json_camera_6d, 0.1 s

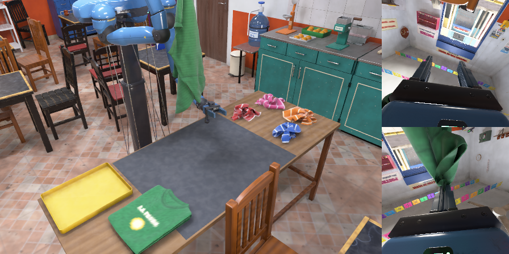R -58 -710 1295, 87 26 -43, 50 -50 71, 5. L 163 -75 1649, 41 33 -85, 91 -20 36, 62. Base. Camera 1981, -3 -83 -56
{"right": {"position": [-0.058, -0.710, 1.295], "rotation": [0.032, 0.827, 0.561, 0.497, -0.500, 0.709], "gripper": 0.005}, "left": {"position": [0.163, -0.075, 1.649], "rotation": [0.055, 0.921, 0.387, 0.912, -0.205, 0.356], "gripper": 0.062}, "base": [0.000, 0.000, 0.000]}

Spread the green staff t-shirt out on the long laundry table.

{"right": {"position": [-0.058, -0.710, 1.295], "rotation": [0.034, 0.828, 0.560, 0.497, -0.500, 0.709], "gripper": 0.004}, "left": {"position": [0.135, -0.087, 1.649], "rotation": [0.086, 0.960, 0.268, 0.944, -0.165, 0.287], "gripper": 0.056}, "base": [0.000, 0.000, 0.000]}
